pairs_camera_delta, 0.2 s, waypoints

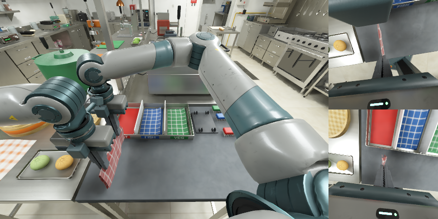R -191 89 506, 0 75 66, 100 2 -1, 2. L -195 177 407, 0 75 66, 100 1 -1, 2. Base. Camera 546, 0 -75 -66

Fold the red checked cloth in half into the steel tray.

R: position x=+0 y=-9 z=-8 rotation rx=+0.1 ry=+0.0 rz=-0.1 grip=-2 | L: position x=+0 y=-9 z=-8 rotation rx=-0.1 ry=+0.0 rz=+0.0 grip=-2 | base forward=+0 left=+0 turn_left=+0.0
